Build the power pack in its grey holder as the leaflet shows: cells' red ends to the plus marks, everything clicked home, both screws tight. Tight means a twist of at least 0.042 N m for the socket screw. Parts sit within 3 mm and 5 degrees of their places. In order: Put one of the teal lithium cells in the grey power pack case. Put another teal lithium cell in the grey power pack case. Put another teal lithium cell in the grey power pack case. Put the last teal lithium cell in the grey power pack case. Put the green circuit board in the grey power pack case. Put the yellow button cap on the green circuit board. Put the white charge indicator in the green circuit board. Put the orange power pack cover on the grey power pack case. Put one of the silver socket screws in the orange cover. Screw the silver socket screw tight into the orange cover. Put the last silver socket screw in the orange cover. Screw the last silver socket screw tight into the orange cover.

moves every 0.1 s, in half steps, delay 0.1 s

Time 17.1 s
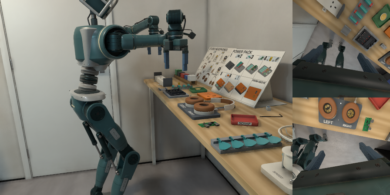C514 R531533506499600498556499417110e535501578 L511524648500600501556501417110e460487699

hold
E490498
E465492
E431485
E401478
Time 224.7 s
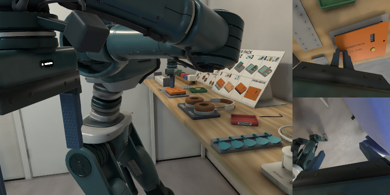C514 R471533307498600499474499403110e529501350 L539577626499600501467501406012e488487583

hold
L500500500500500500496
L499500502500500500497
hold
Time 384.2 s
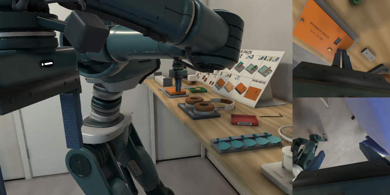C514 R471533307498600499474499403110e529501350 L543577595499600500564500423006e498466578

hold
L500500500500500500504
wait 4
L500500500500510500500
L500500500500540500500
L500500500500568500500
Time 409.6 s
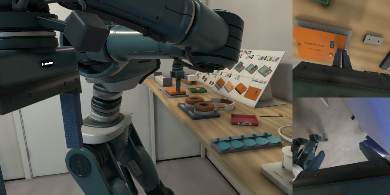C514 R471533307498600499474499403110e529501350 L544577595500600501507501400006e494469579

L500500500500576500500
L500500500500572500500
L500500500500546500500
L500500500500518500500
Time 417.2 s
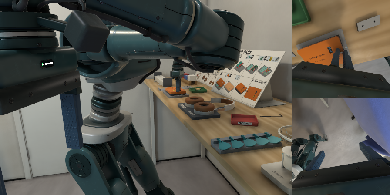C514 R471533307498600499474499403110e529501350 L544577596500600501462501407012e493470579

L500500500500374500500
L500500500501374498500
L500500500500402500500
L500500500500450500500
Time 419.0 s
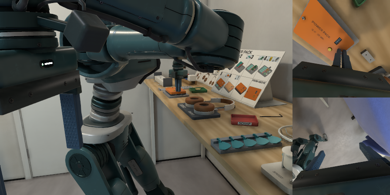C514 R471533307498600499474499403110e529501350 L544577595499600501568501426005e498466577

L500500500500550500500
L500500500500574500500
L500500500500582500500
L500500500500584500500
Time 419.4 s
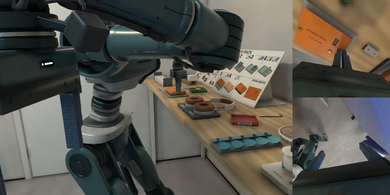C514 R471533307498600499474499403110e529501350 L544577595500600501543501410005e496467578

L500500500500584500500
L500500500500582500500
L500500500500582500500
L500500500500584500500
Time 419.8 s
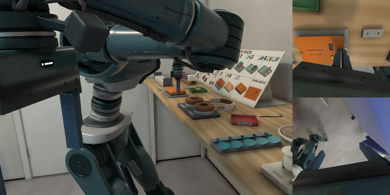C514 R471533307498600499474499403110e529501350 L544577596500600501485501401005e493470579

L500500500500582500500
L500500500500582500500
L500500500500584500500
L500500500500582500500
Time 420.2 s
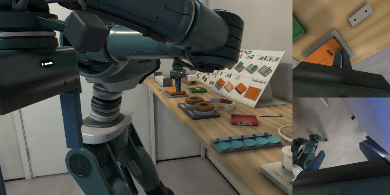C514 R471533307498600499474499403110e529501350 L545577595501600501431501427005e490472580

L500500500500584500500
L500500500500584500500
L500500500500584500500
L500500500500582500500
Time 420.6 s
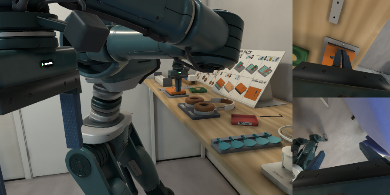C514 R471533307498600499474499403110e529501350 L545577595501600500402501479005e488474580

L500500500500584500500
L500500500500582500500
L500500500500584500500
L500500500500584500500
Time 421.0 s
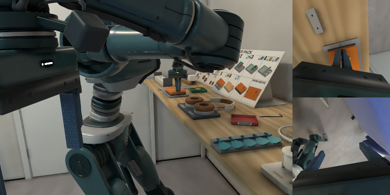C514 R471533307498600499474499403110e529501350 L545577594501600499407501537005e487476581

L500500500500566500500
L500500500500532500500
hold
hold
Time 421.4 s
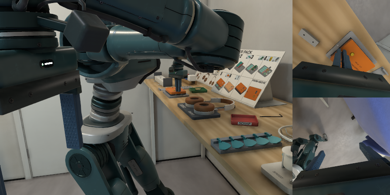C514 R471533307498600499474499403110e529501350 L545577594500600499432501573005e486477581

L500500500500500500515
L500500500500500500507
hold
hold
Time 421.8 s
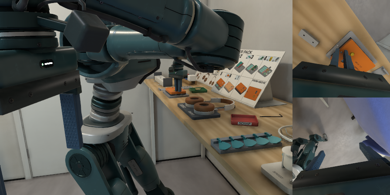C514 R471533307498600499474499403110e529501350 L545577594500600499432501574012e486477581

hold
L500500500500474500500
L500500500500426500500
L500500500500390500500
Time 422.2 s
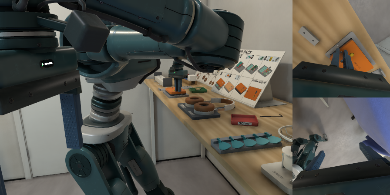C514 R471533307498600499474499403110e529501350 L545577594501600499423501564012e486477581

L500500500500376500500
L502500501500374500500
L500500500500374500500
L500500500500374500500
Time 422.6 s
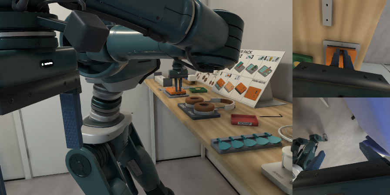C514 R471533307498600499474499403110e529501350 L545577595501600500402501482012e488474580

L500500500500376500500
L500500500500374500500
L501500498500376500500
L500500500500376500500
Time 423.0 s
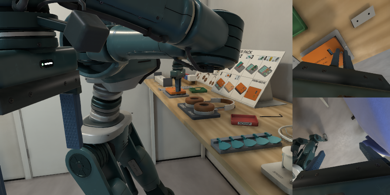C514 R471533307498600499474499403110e529501350 L544577596501600501453501412012e492471579

L500500500500374500500
L500500500500374500500
L500500500500374500500
L498500499500400500500
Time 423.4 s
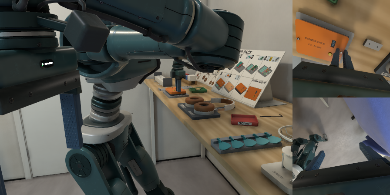C514 R471533307498600499474499403110e529501350 L544577595500600501539501408012e496468578

L500500500500448500500
L500500500
hold
hold
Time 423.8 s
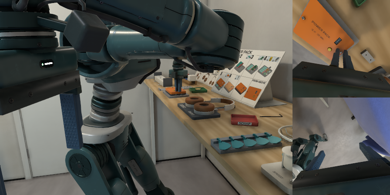C514 R471533307498600499474499403110e529501350 L544577595499600501568501427012e499466577

hold
L500500500500500500488
hold
hold
hold
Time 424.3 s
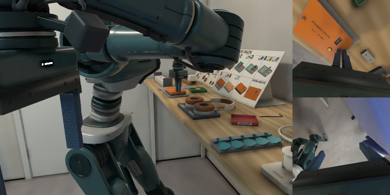C514 R471533307498600499474499403110e529501350 L544577595499600501568501427006e499466577

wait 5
L500500500500518500500
L500500500500550500500
L500500500500574500500
L500500500500582500500
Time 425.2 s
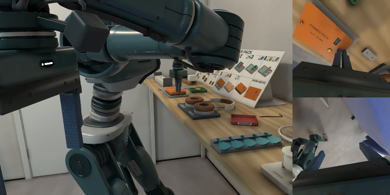C514 R471533307498600499474499403110e529501350 L544577595499600501555501417005e498466578

L500500500500584500500
L500500500500584500500
L500500500500584500500
L500500500500582500500
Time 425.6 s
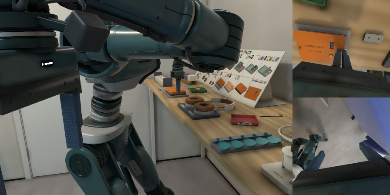C514 R471533307498600499474499403110e529501350 L544577595500600501499501400005e494469579

L500500500500582500500
L500500500500584500500
L500500500500584500500
L500500500500582500500
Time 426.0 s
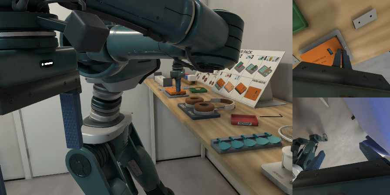C514 R471533307498600499474499403110e529501350 L545577595501600501443501418005e491472579

L498500499500582500500
L500500500500582500500
L500500500500584500500
L500500500500582500500
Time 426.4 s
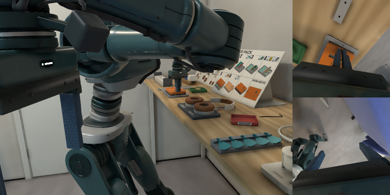C514 R471533307498600499474499403110e529501350 L545577595501600500407501464005e489474580

L500500500500584500500
L500500500500584500500
L500500500500470500500
hold
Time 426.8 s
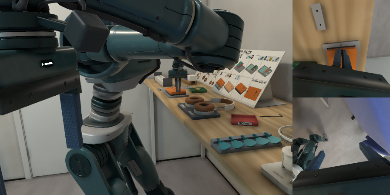C514 R471533307498600499474499403110e529501350 L545577595501600500403501523005e487476580

hold
hold
L500500500500500500500
L500500500500500500514
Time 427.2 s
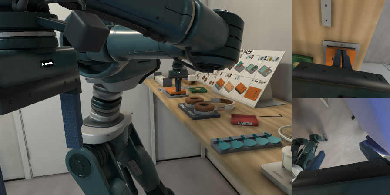C514 R471533307498600499474499403110e529501350 L545577595501600500400501494005e488475580

L500500500500500500507
hold
hold
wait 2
L500500500500476500500
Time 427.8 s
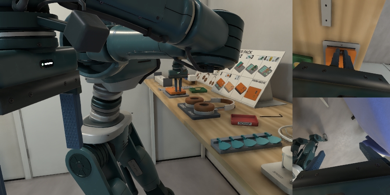C514 R471533307498600499474499403110e529501350 L545577595501600500400501494012e488475580

L500500500500430500500
L500500500500396500500
L500500500500386500500
L502500501500384500500
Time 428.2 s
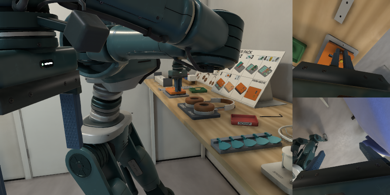C514 R471533307498600499474499403110e529501350 L545577595501600500411501454012e490473580

L502500501500408500500
L500500500500450500500
hold
L500500500
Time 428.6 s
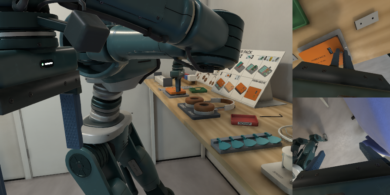C514 R471533307498600499474499403110e529501350 L544577596500600501455501411012e492471579

hold
hold
L500500500500500500488
hold
hold
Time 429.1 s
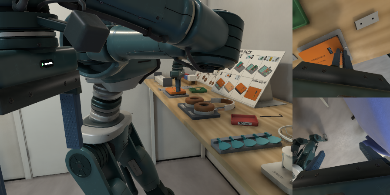C514 R471533307498600499474499403110e529501350 L544577596501600501455501410006e492471579

hold
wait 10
L500500500500506500500
L500500500500514500500
L500500500500520500500
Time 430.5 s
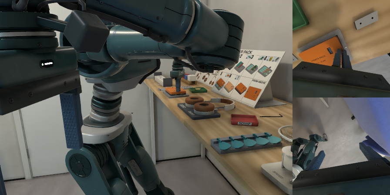C514 R471533307498600499474499403110e529501350 L544577596501600501454501411005e492471579

L500500500500522500500
L500500500500524500500
L500500500500524500500
L500500500500522500500
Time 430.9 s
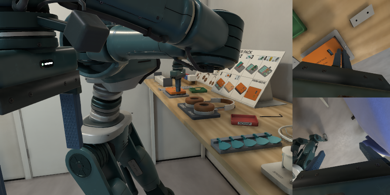C514 R471533307498600499474499403110e529501350 L545577595501600501439501421005e491471579

L500500500500522500500
L500500500500522500500
L500500500500520500500
L500500500500514500500
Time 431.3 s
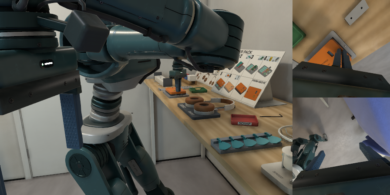C514 R471533307498600499474499403110e529501350 L545577595501600500428501431005e491472580

L500500500500508500500
L500500500500508500500
L500500500500508500500
L500500500500514500500
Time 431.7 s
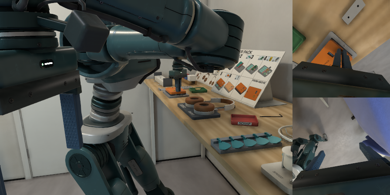C514 R471533307498600499474499403110e529501350 L545577595501600500423501437005e491472580

L500500500500518500500
L500500500500522500500
L500500500500522500500
L500500500500522500500
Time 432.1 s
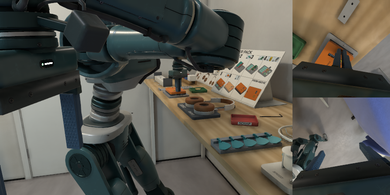C514 R471533307498600499474499403110e529501350 L545577595501600500415501447005e490473580

L500500500500522500500
L500500500500524500500
L500500500500520500500
L500500500500494500500
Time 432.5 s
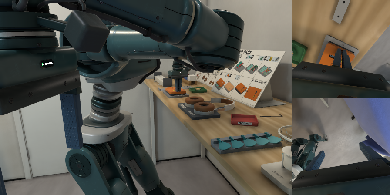C514 R471533307498600499474499403110e529501350 L545577595501600500408501462005e490473580

hold
hold
hold
hold
L500500500500500500514
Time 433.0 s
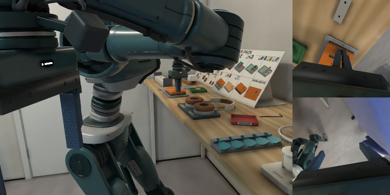C514 R471533307498600499474499403110e529501350 L545577595501600500409501458005e490473580

L500500500500500500507
hold
hold
hold
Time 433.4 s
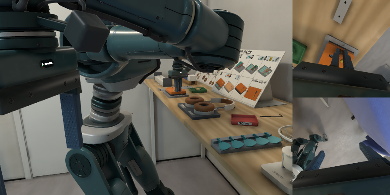C514 R471533307498600499474499403110e529501350 L545577595501600500409501458012e490473580

hold
hold
hold
L500500500500500500488
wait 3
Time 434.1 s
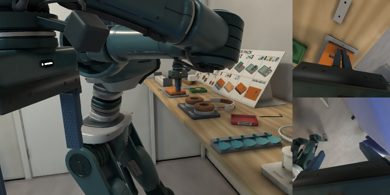C514 R471533307498600499474499403110e529501350 L545577595501600500409501458006e490473580

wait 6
L500500500500502500500
L500500500500506500500
L500500500500508500500
L500500500500508500500
L500500500500508500500
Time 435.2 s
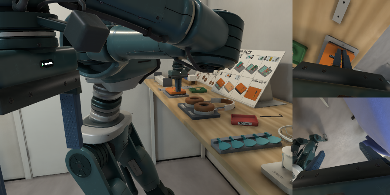C514 R471533307498600499474499403110e529501350 L545577595501600500408501461005e490473580

L500498500500508500500
L500498500500510500500
L500500500500508500500
hold
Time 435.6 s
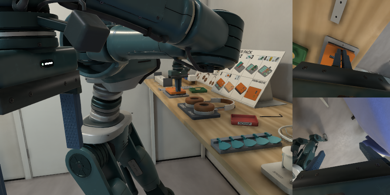C514 R471533307498600499474499403110e529501350 L545577595501600500406501465005e489474580

L500500500500502500500
hold
hold
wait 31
L500500500500508500500
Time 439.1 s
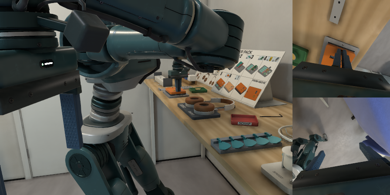C514 R471533307498600499474499403110e529501350 L545577595501600500405501469005e489474580

L500498500500516500500
L500498500500520500500
L500500500500520500500
L500500500500520500500
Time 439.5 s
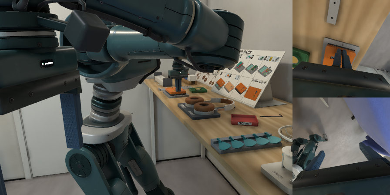C514 R471533307498600499474499403110e529501350 L545577595501600500402501479005e489474580

L500500500500518500500
L500498500500514500500
L500498500500510500500
L500500500500498500500
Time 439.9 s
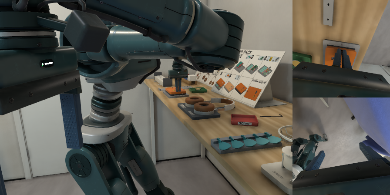C514 R471533307498600499474499403110e529501350 L545577595501600500401501490005e489474580

hold
hold
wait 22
L500500500500506500500
L500500500500512500500
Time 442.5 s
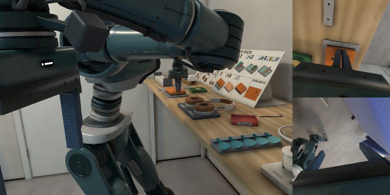C514 R471533307498600499474499403110e529501350 L545577595501600500401501488005e489474580

L500500500500516500500
L500500500500518500500
L500500500500518500500
L500500500500516500500
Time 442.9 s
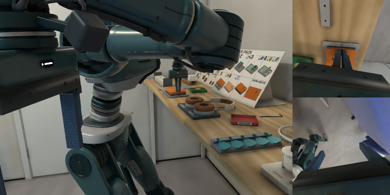C514 R471533307498600499474499403110e529501350 L545577595501600500400501499005e488475580

L500500500500516500500
L500500500500518500500
L500500500500518500500
L500500500500516500500
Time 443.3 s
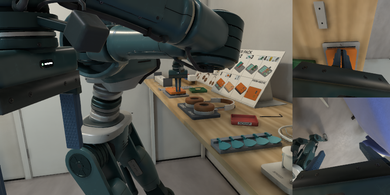C514 R471533307498600499474499403110e529501350 L545577595501600500401501511005e488475580

hold
hold
hold
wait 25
L500500500500508500500
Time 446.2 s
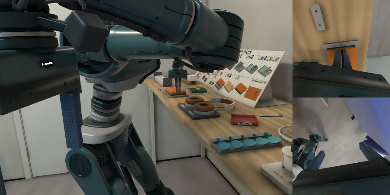C514 R471533307498600499474499403110e529501350 L545577595501600500402501518005e488475580

L500500500500514500500
L500500500500518500500
L500500500500518500500
L500500500500516500500
